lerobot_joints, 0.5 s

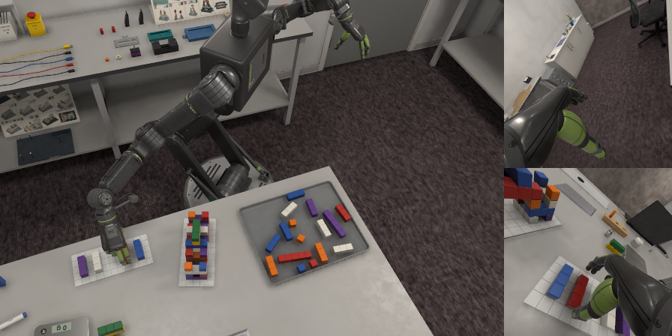R joints -43 23 90 67 73 -66 -51, -78 -712 56, 3 2 -100, 72 -70 0, 81, tips 15 -1 125, 23 94 125, 6 94 125, -10 40 66, -21 39 59. L joints 20 71 12 134 73 -98 38, 366 343 367, 0 0 -100, -100 0 0, 96, tips 15 12 123, 21 -106 124, 4 -106 125, -13 -107 122, -28 -104 102. Torso joints 445. Base. Camera 542 -1142 1469, -21 55 -81, 90 42 6
{"right_j1.pos": -43.2, "right_j2.pos": 22.8, "right_j3.pos": 89.7, "right_j4.pos": 67.4, "right_j5.pos": 72.6, "right_j6.pos": -65.9, "right_j7.pos": -51.3, "right_grip.pos": 84, "right_thumb_x.pos": 15.4, "right_thumb_y.pos": -1.3, "right_thumb_z.pos": 124.6, "right_index_x.pos": 23.4, "right_index_y.pos": 94.3, "right_index_z.pos": 125.5, "right_middle_x.pos": 6.4, "right_middle_y.pos": 94.4, "right_middle_z.pos": 125.4, "right_ring_x.pos": -10.0, "right_ring_y.pos": 40.1, "right_ring_z.pos": 65.8, "right_little_x.pos": -21.1, "right_little_y.pos": 39.5, "right_little_z.pos": 59.1, "left_j1.pos": 19.7, "left_j2.pos": 71.4, "left_j3.pos": 12.4, "left_j4.pos": 133.6, "left_j5.pos": 73.2, "left_j6.pos": -98.0, "left_j7.pos": 37.6, "left_grip.pos": 100, "left_thumb_x.pos": 15.0, "left_thumb_y.pos": 12.0, "left_thumb_z.pos": 123.1, "left_index_x.pos": 21.1, "left_index_y.pos": -105.6, "left_index_z.pos": 124.2, "left_middle_x.pos": 4.0, "left_middle_y.pos": -106.2, "left_middle_z.pos": 125.3, "left_ring_x.pos": -12.6, "left_ring_y.pos": -106.9, "left_ring_z.pos": 121.5, "left_little_x.pos": -28.2, "left_little_y.pos": -104.4, "left_little_z.pos": 102.2, "t1.pos": 444.9, "forward.pos": 0.0, "left.pos": 0.0, "turn_left.pos": 0.0}

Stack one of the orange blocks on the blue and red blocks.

{"right_j1.pos": -45.0, "right_j2.pos": 20.1, "right_j3.pos": 89.2, "right_j4.pos": 88.6, "right_j5.pos": 70.5, "right_j6.pos": -73.6, "right_j7.pos": -37.6, "right_grip.pos": 39, "right_thumb_x.pos": 15.4, "right_thumb_y.pos": 19.6, "right_thumb_z.pos": 124.6, "right_index_x.pos": 23.7, "right_index_y.pos": 69.8, "right_index_z.pos": 125.5, "right_middle_x.pos": 6.3, "right_middle_y.pos": 69.9, "right_middle_z.pos": 125.5, "right_ring_x.pos": -10.1, "right_ring_y.pos": 39.9, "right_ring_z.pos": 65.5, "right_little_x.pos": -20.8, "right_little_y.pos": 39.5, "right_little_z.pos": 59.1, "left_j1.pos": 19.8, "left_j2.pos": 71.5, "left_j3.pos": 12.2, "left_j4.pos": 133.5, "left_j5.pos": 73.2, "left_j6.pos": -98.0, "left_j7.pos": 37.6, "left_grip.pos": 100, "left_thumb_x.pos": 15.0, "left_thumb_y.pos": 12.0, "left_thumb_z.pos": 123.1, "left_index_x.pos": 21.1, "left_index_y.pos": -105.6, "left_index_z.pos": 124.2, "left_middle_x.pos": 4.0, "left_middle_y.pos": -106.2, "left_middle_z.pos": 125.3, "left_ring_x.pos": -12.6, "left_ring_y.pos": -106.9, "left_ring_z.pos": 121.5, "left_little_x.pos": -28.2, "left_little_y.pos": -104.4, "left_little_z.pos": 102.2, "t1.pos": 444.7, "forward.pos": 0.0, "left.pos": 0.0, "turn_left.pos": 0.0}
